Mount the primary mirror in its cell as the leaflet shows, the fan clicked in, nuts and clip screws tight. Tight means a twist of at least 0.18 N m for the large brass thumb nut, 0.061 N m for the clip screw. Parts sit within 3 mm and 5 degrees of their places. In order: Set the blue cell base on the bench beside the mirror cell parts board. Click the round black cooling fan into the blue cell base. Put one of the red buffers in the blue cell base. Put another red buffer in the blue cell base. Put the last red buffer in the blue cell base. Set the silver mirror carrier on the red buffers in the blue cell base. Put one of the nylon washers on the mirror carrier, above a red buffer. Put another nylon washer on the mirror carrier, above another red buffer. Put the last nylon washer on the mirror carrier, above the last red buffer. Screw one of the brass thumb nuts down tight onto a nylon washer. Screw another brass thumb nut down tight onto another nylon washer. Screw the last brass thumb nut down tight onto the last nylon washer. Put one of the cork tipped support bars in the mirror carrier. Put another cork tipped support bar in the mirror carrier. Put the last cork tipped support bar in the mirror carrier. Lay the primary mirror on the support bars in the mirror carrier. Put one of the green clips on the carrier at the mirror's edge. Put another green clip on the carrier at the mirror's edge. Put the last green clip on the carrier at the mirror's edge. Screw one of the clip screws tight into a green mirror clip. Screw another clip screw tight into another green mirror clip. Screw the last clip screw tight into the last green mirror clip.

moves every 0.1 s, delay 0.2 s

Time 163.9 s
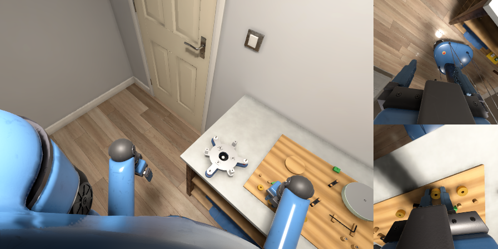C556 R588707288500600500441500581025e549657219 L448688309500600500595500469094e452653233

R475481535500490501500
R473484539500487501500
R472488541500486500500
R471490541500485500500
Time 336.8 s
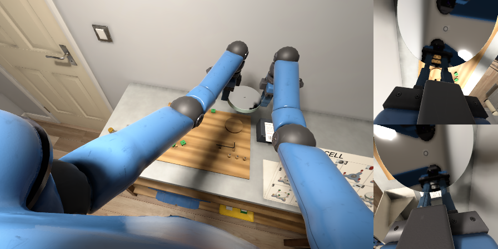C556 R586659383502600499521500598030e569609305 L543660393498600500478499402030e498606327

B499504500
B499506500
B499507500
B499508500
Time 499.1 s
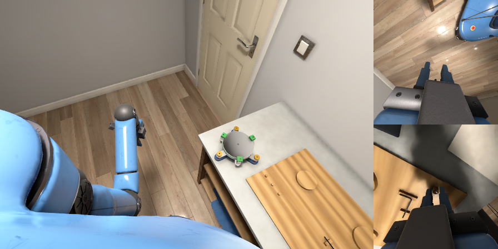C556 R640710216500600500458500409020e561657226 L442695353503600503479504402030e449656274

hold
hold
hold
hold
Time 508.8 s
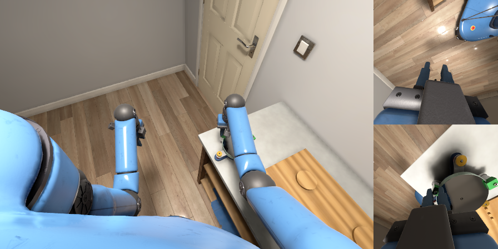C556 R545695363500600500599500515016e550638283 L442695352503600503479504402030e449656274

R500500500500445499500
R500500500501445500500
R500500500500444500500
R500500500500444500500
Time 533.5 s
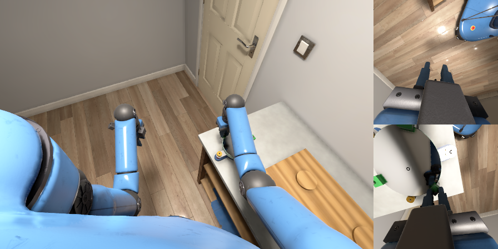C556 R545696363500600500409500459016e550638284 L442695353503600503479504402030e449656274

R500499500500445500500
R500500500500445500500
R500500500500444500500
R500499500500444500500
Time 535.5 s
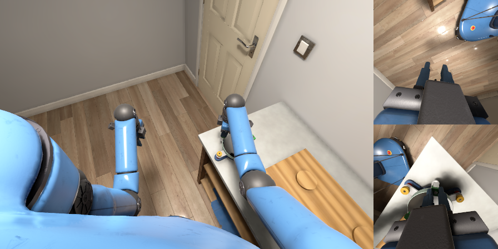C556 R545696363500600500514500599016e550637284 L442695352503600503479504402030e449656274

R500501500501445500500
R500501500500445500500
R500500500500448500484
R500500500500467500500
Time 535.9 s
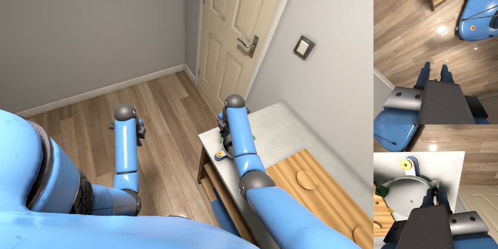C556 R545696363500600500427500569016e550638283 L442695353503600503479504402030e449656274

hold
hold
hold
hold
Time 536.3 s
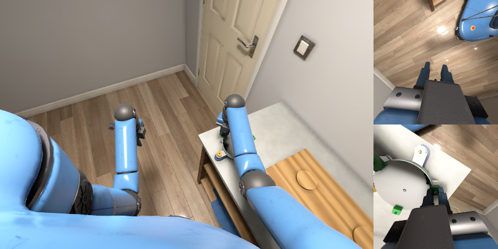C556 R545696363500600500411500545008e550637284 L442695352503600503479504402030e449656274

R500499500500504500500
R500499500500523500500
R500499500500544500500
R500499500500554500500
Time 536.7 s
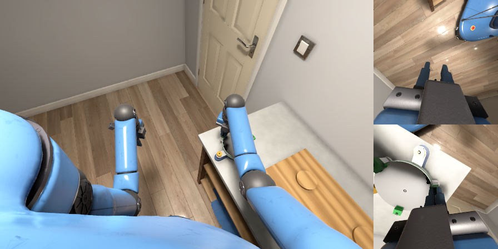C556 R545696363500600500414500552007e550637284 L442695352503600503479504402030e449656274

R500500500500556500500
R500500500500555500500
R500500500500555500500
R500500500500556500500
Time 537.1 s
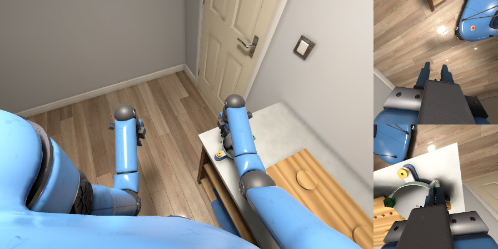C556 R545696363500600500489500599007e550638284 L442695353503600503479504402030e449656274

R500500500500556500500
R500500500500555500500
R500500500500555500500
R500500501500556500500
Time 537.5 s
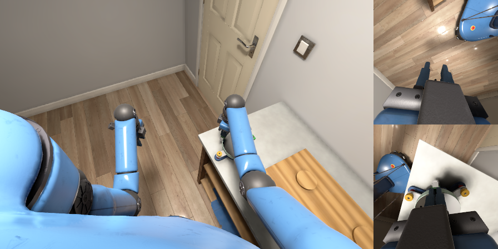C556 R545696363500600500567500574006e550638283 L442695353503600503479504402030e449656274

R500500501500556500500
R500500501500555500500
R500500501500556500500
R500500501500556500500
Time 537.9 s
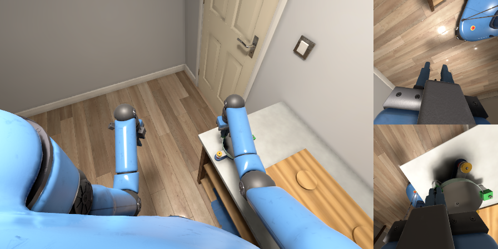C556 R545696363500600500600500509006e550638284 L442695353503600503479504402030e449656274

R500500501501555500500
R501500501501555500500
R501500501500556500500
R501500500500556500500
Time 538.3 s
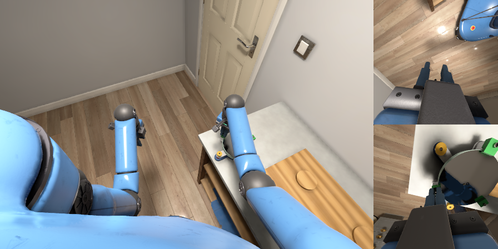C556 R545696363500600500572500431006e550638283 L442695353503600503479504402030e449656274

R501500500500556500500
R501500500500555500500
R501500500500556500500
R501500500500556500500
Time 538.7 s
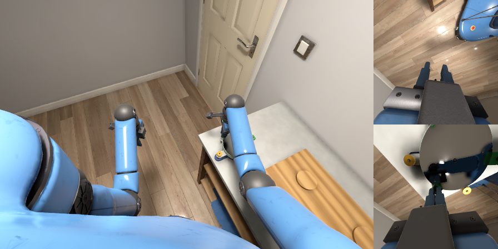C556 R545696363500600500495500400006e550638283 L442695352503600503479504402030e449656274

R501500500500556500500
R501500500500555500500
R501500500500551500514
R501500500500532500510
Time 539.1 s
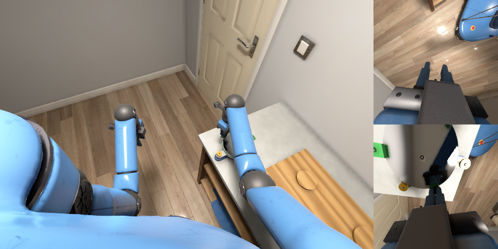C556 R545696363500600500421500438006e550638284 L442695353503600503479504402030e449656274

hold
hold
R500500499500500500500
hold
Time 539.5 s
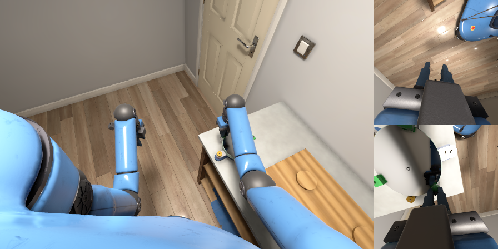C556 R545696363500600500404500473016e550638283 L442695353503600503479504402030e449656274

hold
hold
hold
R500499500500476500500
R500498500500452499500
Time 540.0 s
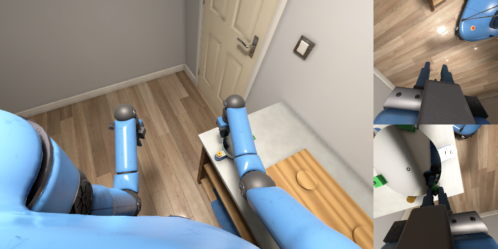C556 R545696363500600500404500473016e550638283 L442695353503600503479504402030e449656274

R500498500500445499500
R500499500500445500500
R500500500500444500500
R500500500500444500500
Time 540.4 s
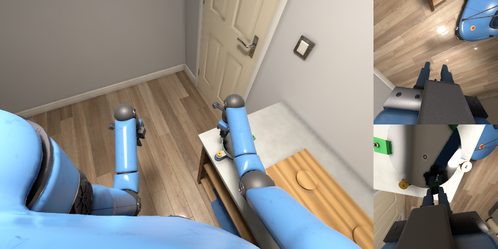C556 R545696363500600500442500419016e550638283 L442695352503600503479504402030e449656274

R500500500500444500500
R500499500500445500500
R500499500500445500500
R500500500500444500500
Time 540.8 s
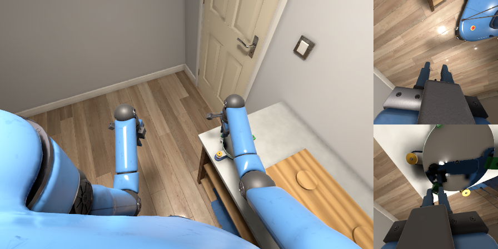C556 R545696363500600500523500403016e550638283 L442695352503600503479504402030e449656274

R500500500500444500500
R500500499500445500500
R500500499500445499500
R500500500500444499500
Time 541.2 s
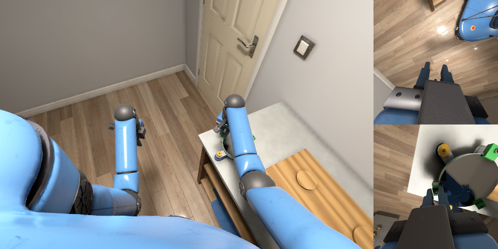C556 R545696363500600500593500463016e550638283 L442695352503600503479504402030e449656274

R500499500500444500500
R500499500500445500500
R500500500500445500500
R500500500500444500500
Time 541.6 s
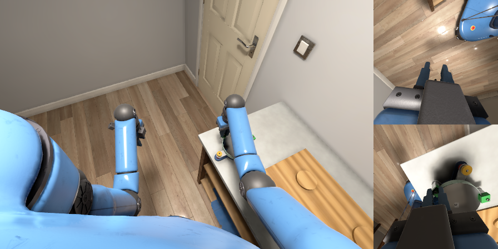C556 R545696363500600500593500536016e550638283 L442695352503600503479504402030e449656274

R500499500500444500500
R500499499500445499500
R500500499500444499500
R500500500500444500500
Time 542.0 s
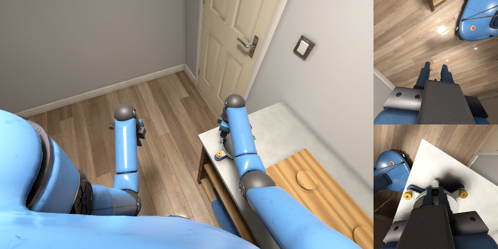C556 R545696363500600500535500594016e550638283 L442695352503600503479504402030e449656274

R500500500500445500500
R500501500500445500500
R500501500500444500500
R500500500500448500484
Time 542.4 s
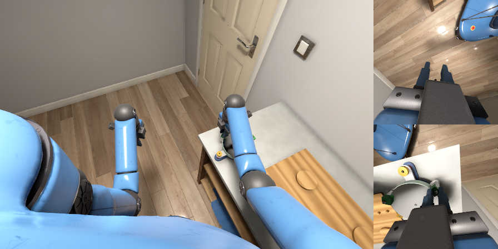C556 R545696363500600500452500588016e550638283 L442695352503600503479504402030e449656274

R500500500500468500500
R500500500500489500500
hold
hold
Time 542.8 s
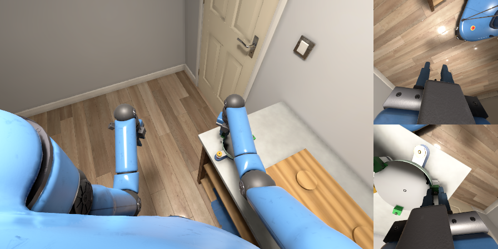C556 R545696363500600500411500545008e550637284 L442695352503600503479504402030e449656274

hold
R500500499500504500500
R500500499500525500500
R500500499500547500500
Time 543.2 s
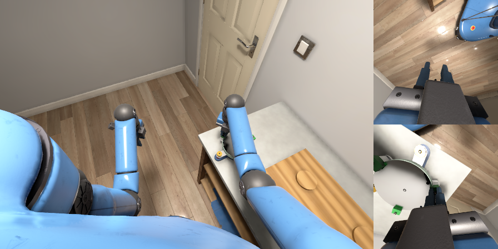C556 R545696363500600500411500546007e550637284 L442695352503600503479504402030e449656274

R500500499500556500500
R500500500500557500500
R500500500500558500500
R499500500500558500500
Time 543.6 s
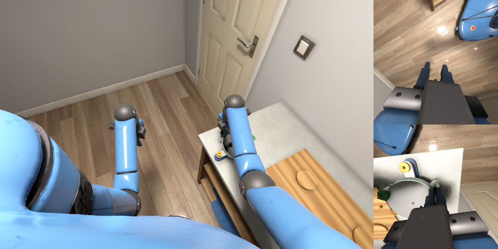C556 R545696363500600500471500596007e550638283 L442695353503600503479504402030e449656274

R499500500500557500500
R500500500500558500500
R500500500500558500500
R500499501501558500500
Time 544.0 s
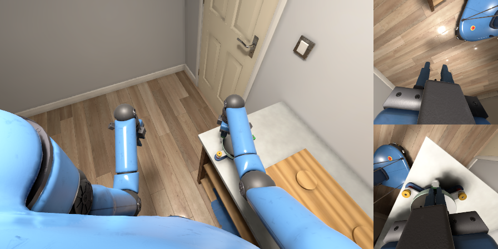C556 R545696363500600500556500583007e550638283 L442695353503600503479504402030e449656274

R500499501501558500500
R500499501500558500500
R500499501500558500500
R500499501501557500500
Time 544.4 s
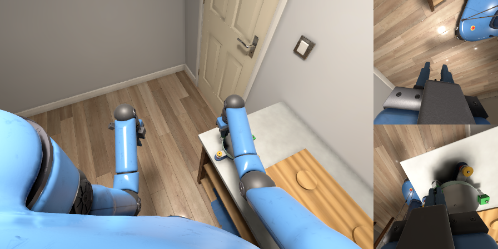C556 R545696363500600500598500520007e550638283 L442695353503600503479504402030e449656274

R500500501501558500500
R500500500501558500500
R500500500500558500500
R500499500500554500500
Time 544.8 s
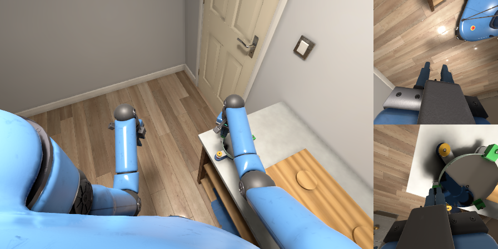C556 R545696363500600500570500429006e550638283 L442695353503600503479504402030e449656274

R500500500500534500500
R500499500500512500500
hold
hold
